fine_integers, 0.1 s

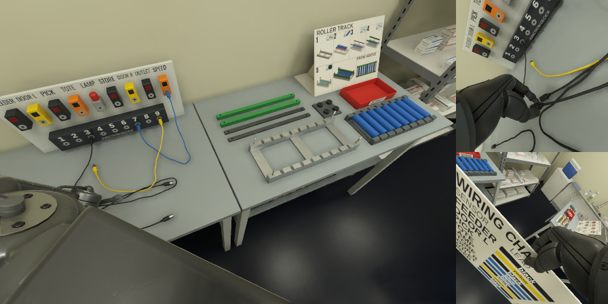R 287 -726 1273, -16 11 -98, 83 -52 -19, 0, tips 12 34 104, 18 44 105, 3 43 104, -11 41 102, -23 41 92. L 167 522 902, -20 17 -96, -52 -86 -4, 2, tips 10 -29 105, 18 -48 106, 6 -38 52, -8 -35 47, -18 -35 43. Base. Head 23 54. Camera 118 27 1534, 53 23 -81, 39 -92 0
28699,-72625,127291,-25944,-14386,1285,0,1224,3355,10375,1789,4361,10504,276,4274,10375,-1103,4078,10159,-2325,4119,9167,16706,52214,90238,-29006,7987,3697,153,1005,-2863,10467,1768,-4757,10640,568,-3796,5226,-820,-3548,4730,-1834,-3526,4318,0,0,0,4005,9509

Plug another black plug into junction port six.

28682,-72602,127383,-25947,-14384,1310,0,1202,6280,8762,1586,2317,9334,390,3709,10110,-980,3603,9904,-2323,4104,9161,16675,52221,88024,-29006,7991,3691,0,1435,-4461,9916,1618,-3148,10005,568,-3798,5217,-830,-3472,4795,-1795,-3482,4360,-2,16,0,4000,9509
